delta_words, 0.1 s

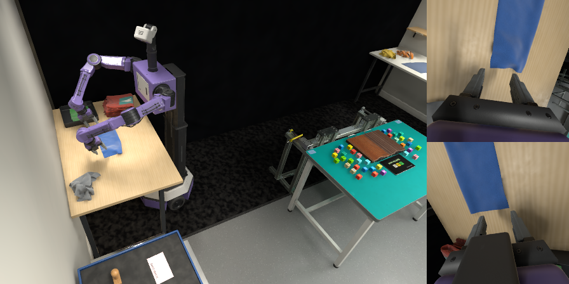R -772 1337 1660, 39 92 3, -85 37 -36, 55. L -642 1332 1398, 22 90 37, 82 -38 42, 56. Base. Camera 2219, 5 65 76, 100 -8 0

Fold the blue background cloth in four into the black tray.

R right 12 up 16 near 10 tipnear 1 cw 9 tipleft 4 open 33 L right 8 up 26 near 19 tipnear 4 cw 1 tipleft 3 open 4
